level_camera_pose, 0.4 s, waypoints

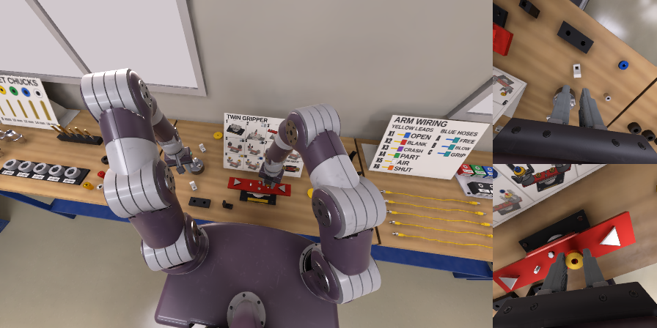R 104 746 371, 0 100 0, 92 0 -39, 29. L -262 670 401, 0 100 0, -98 0 -22, 19. Base. Head 8 57. Camera 852, 0 84 54, 100 0 0
R526687343500600500592500461029 L434668350500600500402500478019 B500500500 E500500

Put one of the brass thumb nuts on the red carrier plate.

R526688343500600500592500461000
